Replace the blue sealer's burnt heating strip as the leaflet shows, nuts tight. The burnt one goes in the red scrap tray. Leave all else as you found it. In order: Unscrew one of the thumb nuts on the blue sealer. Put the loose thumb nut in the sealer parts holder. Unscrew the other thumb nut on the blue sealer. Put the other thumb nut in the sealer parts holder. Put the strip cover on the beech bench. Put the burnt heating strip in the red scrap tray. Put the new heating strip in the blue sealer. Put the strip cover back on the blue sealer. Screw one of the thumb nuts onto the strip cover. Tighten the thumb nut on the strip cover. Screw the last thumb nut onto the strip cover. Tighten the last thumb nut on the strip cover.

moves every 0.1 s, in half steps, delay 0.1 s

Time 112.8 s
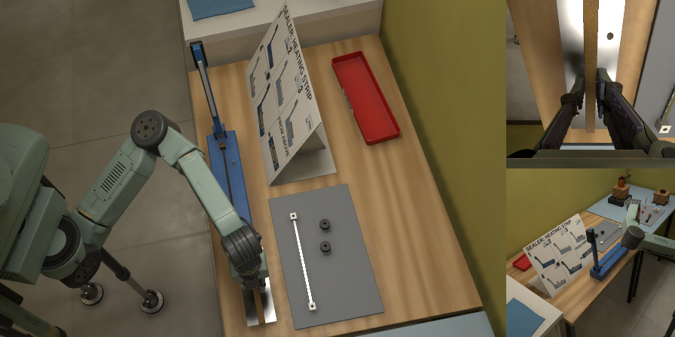C560 R456832356500600500599500516015e404769430

hold
hold
hold
R500500500500500500517
R500500500
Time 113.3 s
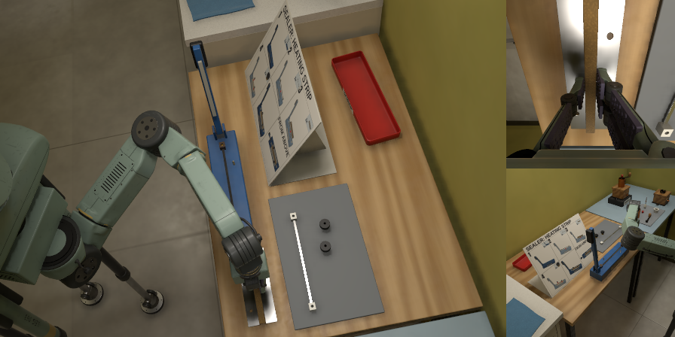C560 R456833356500600500599500516015e404770430

hold
hold
hold
hold
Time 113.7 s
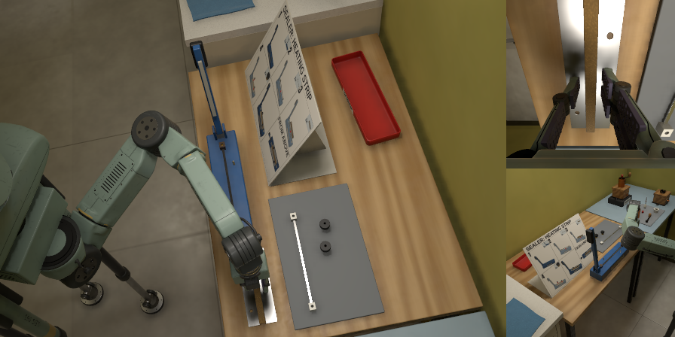C560 R456833356500600500599500516033e404770430

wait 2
R500496500
R500492500
R500486500
R501482499
